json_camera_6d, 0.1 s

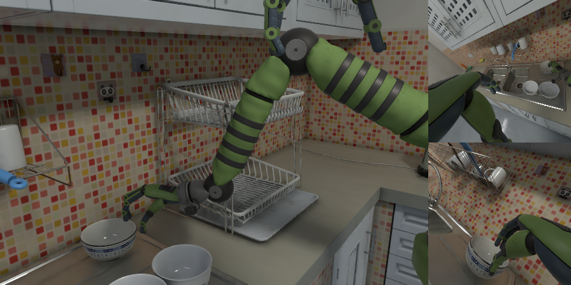R -209 216 910, -59 74 32, -78 -63 0, 39, tips 15 14 146, 23 68 144, 6 68 144. L 150 -128 440, 2 97 25, 99 -4 9, 118, tips 15 27 141, 23 -110 144, 6 -110 144. Camera 548, -1 -97 -25
{"right": {"position": [-0.209, 0.216, 0.910], "rotation": [-0.203, 0.251, -0.946, -0.779, -0.627, 0.001], "gripper": 0.039, "thumb": [0.015, 0.014, 0.146], "index": [0.023, 0.068, 0.144], "middle": [0.006, 0.068, 0.144]}, "left": {"position": [0.150, -0.128, 0.440], "rotation": [-0.100, -0.249, 0.963, 0.995, -0.040, 0.093], "gripper": 0.118, "thumb": [0.015, 0.027, 0.141], "index": [0.023, -0.110, 0.144], "middle": [0.006, -0.110, 0.144]}}

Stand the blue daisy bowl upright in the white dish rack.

{"right": {"position": [-0.212, 0.229, 0.914], "rotation": [-0.203, 0.251, -0.946, -0.779, -0.626, 0.001], "gripper": 0.035, "thumb": [0.015, 0.020, 0.147], "index": [0.023, 0.065, 0.143], "middle": [0.006, 0.066, 0.143]}, "left": {"position": [0.150, -0.128, 0.440], "rotation": [-0.100, -0.250, 0.963, 0.995, -0.039, 0.093], "gripper": 0.118, "thumb": [0.015, 0.027, 0.141], "index": [0.023, -0.110, 0.144], "middle": [0.006, -0.110, 0.144]}}
